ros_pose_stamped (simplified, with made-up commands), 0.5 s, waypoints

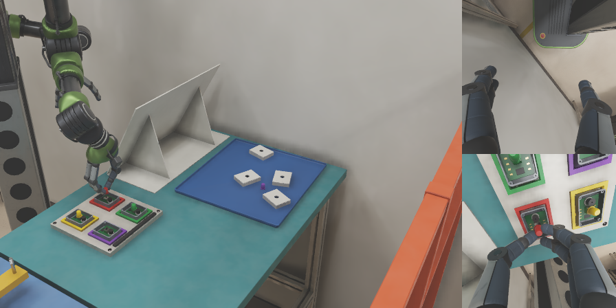R 123 -356 924, -9 0 -100, -87 -48 8, 4, tips 0 -11 145, 12 11 146, -12 8 145. L 99 220 945, 12 -1 -99, -99 9 -12, 126, tips 0 75 145, 12 -74 147, -12 -74 147. Base. Camera 74 -1545 1695, 29 81 -50, 94 -33 1
right_pose: {position: {x: 0.1229, y: -0.3561, z: 0.9238}, orientation: {x: 0.859, y: -0.509, z: -0.036, w: 0.023}}
right_gripper: {position: 0.0038}
right_thumb: {thumb_x: 0.0000, thumb_y: -0.0111, thumb_z: 0.1454}
right_index: {index_x: 0.0115, index_y: 0.0115, index_z: 0.1464}
right_middle: {middle_x: -0.0115, middle_y: 0.0082, middle_z: 0.1449}
left_pose: {position: {x: 0.0992, y: 0.2198, z: 0.9450}, orientation: {x: -0.674, y: 0.736, z: -0.046, w: 0.041}}
left_gripper: {position: 0.1261}
left_thumb: {thumb_x: 0.0000, thumb_y: 0.0752, thumb_z: 0.1454}
left_index: {index_x: 0.0115, index_y: -0.0741, index_z: 0.1465}
left_middle: {middle_x: -0.0115, middle_y: -0.0741, middle_z: 0.1465}
base: {forward: 0.0000, left: 0.0000, turn_left: 0.000}

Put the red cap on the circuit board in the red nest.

right_pose: {position: {x: 0.1226, y: -0.3558, z: 0.9167}, orientation: {x: 0.860, y: -0.509, z: -0.036, w: 0.025}}
right_gripper: {position: 0.0000}
right_thumb: {thumb_x: 0.0000, thumb_y: -0.0082, thumb_z: 0.1444}
right_index: {index_x: 0.0115, index_y: 0.0062, index_z: 0.1445}
right_middle: {middle_x: -0.0115, middle_y: 0.0079, middle_z: 0.1447}
left_pose: {position: {x: 0.0990, y: 0.2200, z: 0.9449}, orientation: {x: -0.674, y: 0.736, z: -0.046, w: 0.041}}
base: {forward: 0.0000, left: -0.0001, turn_left: 0.000}
